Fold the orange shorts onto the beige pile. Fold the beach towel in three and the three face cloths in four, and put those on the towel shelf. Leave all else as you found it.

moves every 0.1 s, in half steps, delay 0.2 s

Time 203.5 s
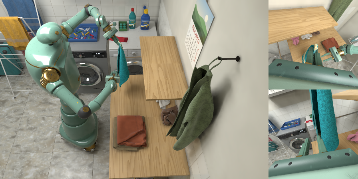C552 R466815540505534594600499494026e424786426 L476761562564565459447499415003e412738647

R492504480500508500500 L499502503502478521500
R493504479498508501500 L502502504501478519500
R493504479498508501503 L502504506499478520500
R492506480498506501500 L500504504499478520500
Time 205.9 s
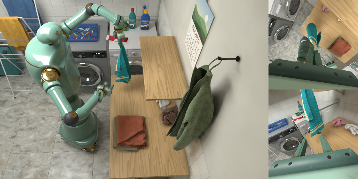C552 R459823515534541585593500463044e408774406 L478763564506600500545497411003e423717614

hold
hold
hold
hold
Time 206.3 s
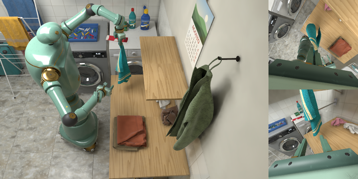C552 R459823514534541585593500463044e408774406 L478763565504600500546498411003e423717613

hold
hold
hold
hold
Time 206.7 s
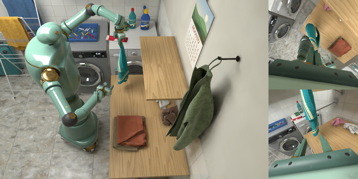C552 R459823514534541585593500463044e408774406 L478763564504600500546498411003e423717613

hold
hold
hold
hold
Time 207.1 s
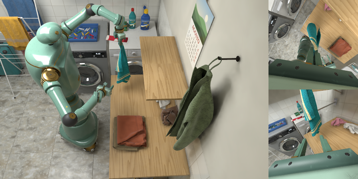C552 R459823514534541585593500463044e408774406 L478763564504600500546498411003e423717613

hold
hold
hold
hold
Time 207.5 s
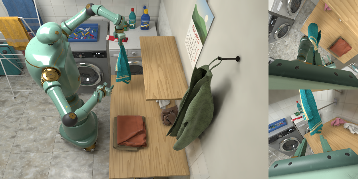C552 R459823514534541585593500463044e408774406 L478763564504600500546498411003e423717613

hold
hold
hold
hold
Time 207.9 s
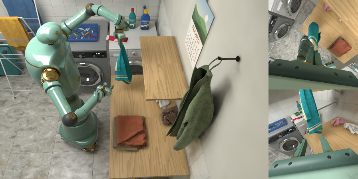C552 R459823514534541585593500463044e408774406 L478763564504600500546498411003e423717613

hold
hold
hold
hold
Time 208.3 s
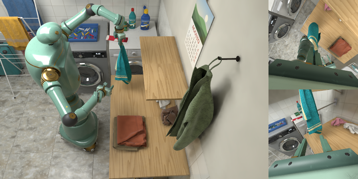C552 R459823514534541585593500463044e408774406 L478763564504600500546498411003e423717613

hold
hold
hold
hold
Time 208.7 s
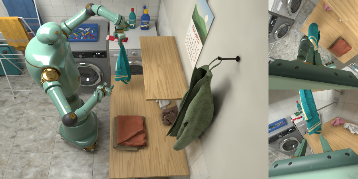C552 R459823514534541585593500463044e408774406 L478763564504600500546498411003e423717613

hold
hold
hold
hold
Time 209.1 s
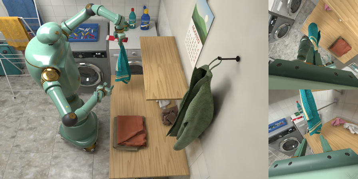C552 R459823514534541585593500463044e408774406 L478763564504600500546498411003e423717613

hold
hold
hold
hold
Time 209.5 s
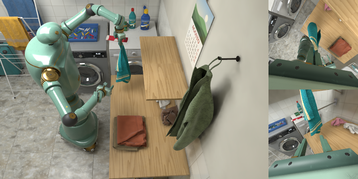C552 R459823514534541585593500463044e408774406 L478763564504600500546498411003e423717613

hold
hold
hold
hold
